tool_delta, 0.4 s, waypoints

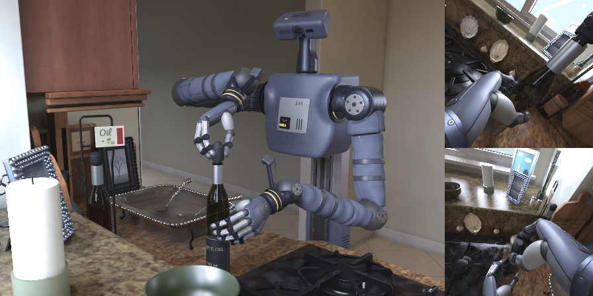R -10 193 1000, 11 90 -43, -91 -8 -40, 21, tips 16 29 124, 21 65 125, 4 66 125, -12 59 122, -28 61 109. L -14 371 999, -94 34 2, 2 0 100, 49, tips 15 -14 124, 21 -78 125, 4 -79 125, -13 -78 121, -27 -75 109. Camera 519, 0 18 98, 100 0 0

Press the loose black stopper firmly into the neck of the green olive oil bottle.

R500501502501500500485t502525491i499483494m501488495r500500500 L500500500500500500485t501469493i499516497m501508499r500504499l500500500
